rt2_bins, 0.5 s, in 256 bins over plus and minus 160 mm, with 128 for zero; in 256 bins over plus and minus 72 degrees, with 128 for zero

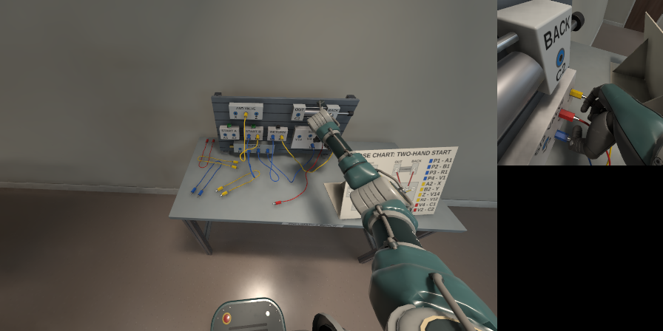R 718 -416 927, 45 2 -89, -14 -99 -10, 15, tips 17 26 107, 17 67 108, 7 45 72, -10 40 66, -22 40 57. Base. Head -5 48. Camera 133 -11 1451, 67 -6 -74, -9 -100 0

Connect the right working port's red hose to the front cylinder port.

0 122 129 139 128 128 128 221 128 128 128 128 128 128 128 127 129 128 128 128 129 127 130 128 128 128 128 128
